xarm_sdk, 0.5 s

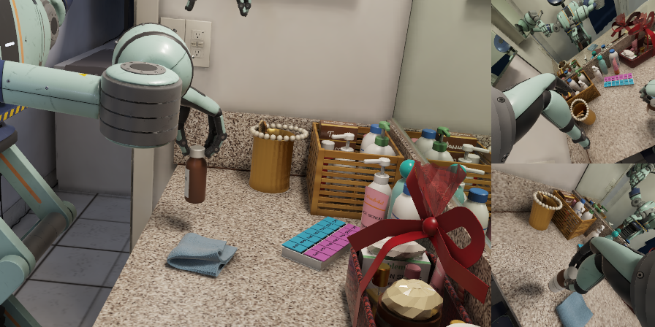R 427 114 177, 1 1 -100, 90 43 1, 25, tips 16 26 124, 21 67 125, 4 66 125, -12 62 121. L 427 329 428, 0 0 -100, -100 0 0, 96, tips 15 12 123, 21 -106 124, 4 -106 125, -13 -107 122. Camera 553 -935 514, -3 95 -32, 100 6 8
right.set_servo_cartesian([427.0, 113.8, 177.0, 179.4, -0.3, 115.4])
right.set_gripper_position(222)
right.move_thumb(15.5, 26.2, 123.8)
right.move_index(21.2, 66.6, 124.9)
right.move_middle(4.2, 65.9, 125.0)
right.move_ring(-12.5, 61.5, 121.5)
left.set_servo_cartesian([426.8, 328.6, 427.7, 180.0, 0.1, -90.0])
left.set_gripper_position(850)
left.move_thumb(15.0, 12.0, 123.1)
left.move_index(21.1, -105.6, 124.2)
left.move_middle(4.0, -106.2, 125.3)
left.move_ring(-12.6, -106.9, 121.5)

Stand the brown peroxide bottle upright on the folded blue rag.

right.set_servo_cartesian([449.4, 16.9, 168.6, 179.6, -0.2, 115.4])
right.set_gripper_position(89)
right.move_thumb(16.3, 38.4, 120.6)
right.move_index(20.7, 59.6, 123.2)
right.move_middle(4.5, 60.3, 123.0)
right.move_ring(-12.5, 61.9, 121.5)
left.set_servo_cartesian([426.4, 328.9, 427.9, 180.0, 0.1, -90.0])
